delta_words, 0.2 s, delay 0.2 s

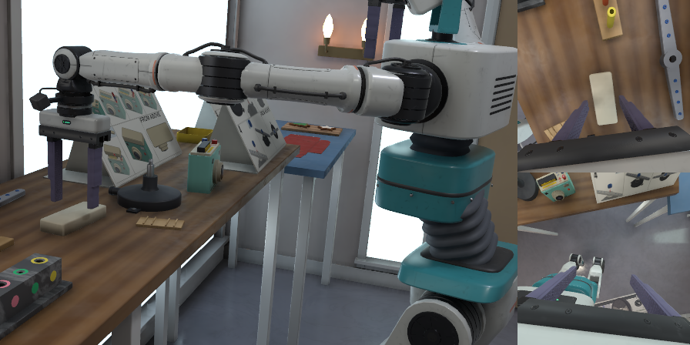R 306 79 1570, 0 100 0, 56 0 83, 128. L -328 378 1175, 0 100 -1, -93 1 35, 73. Base. Camera 430, 2 25 97, 100 -8 0

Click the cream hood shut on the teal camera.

R right 0 L left 1 down 18 tipaway 0 B500500500
